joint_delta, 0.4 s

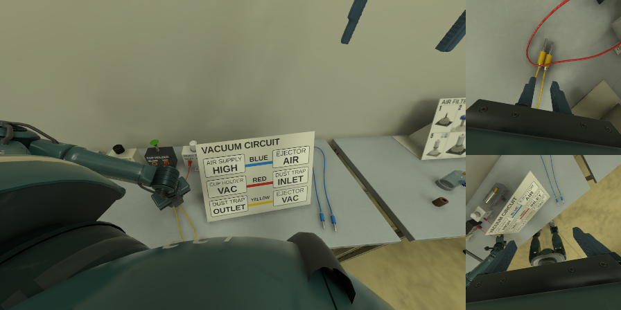R joints 147 8 -126 64 -31 100 -138, 452 -69 562, 0 0 -100, 0 -100 0, 110. L joints 58 77 -103 131 -140 75 134, 278 348 56, 11 25 -96, 91 -40 0, 30. Torso joints 494. Base. Head 24 46. Camera 103 33 603, 64 28 -72, 40 -92 0

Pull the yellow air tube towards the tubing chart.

L494492507470551452488485 B500500500 E500499
